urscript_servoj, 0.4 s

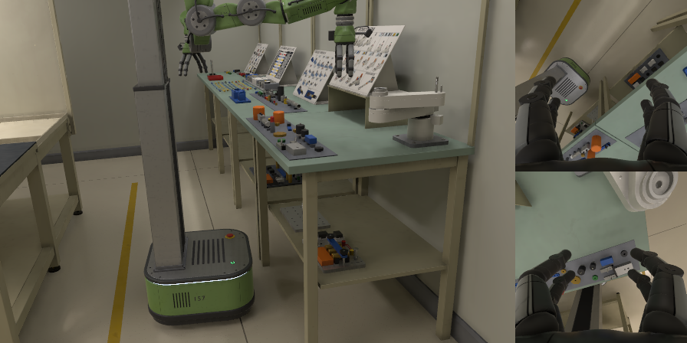R joints 12 6 80 19 131 133 -139, 561 -304 1037, 0 0 -100, -21 -98 0, 86, tips 18 -51 147, 18 51 147, -18 51 147, -18 -51 147. L joints 100 -31 73 72 115 154 -118, 23 538 989, 0 0 -100, 68 73 0, 126, tips 18 74 147, 18 -74 147, -18 -74 147, -18 74 147. Torso joints 804. Base. Camera 113 -1840 1196, 8 95 -30, 99 -10 -4
servoj([0.2176, 0.1029, 1.3930, 0.3331, 2.2885, 2.3140, -2.4259]) # right
rq_move(81) # right
set_thumb([0.018, -0.051, 0.147]) # right
set_index([0.018, 0.051, 0.147]) # right
set_middle([-0.018, 0.051, 0.147]) # right
set_ring([-0.018, -0.051, 0.147]) # right
servoj([1.7446, -0.5345, 1.2744, 1.2634, 2.0108, 2.6833, -2.0611]) # left
rq_move(0) # left
set_thumb([0.018, 0.074, 0.147]) # left
set_index([0.018, -0.074, 0.147]) # left
set_middle([-0.018, -0.074, 0.147]) # left
set_ring([-0.018, 0.074, 0.147]) # left
set_torso([0.804])
set_base([0.000, 0.000, 0.0000])

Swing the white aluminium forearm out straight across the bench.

servoj([0.2174, 0.0992, 1.3969, 0.3343, 2.2875, 2.3154, -2.4264]) # right
rq_move(80) # right
servoj([1.7459, -0.5327, 1.2738, 1.2617, 2.0115, 2.6828, -2.0620]) # left
set_base([0.081, -0.090, 0.0451])
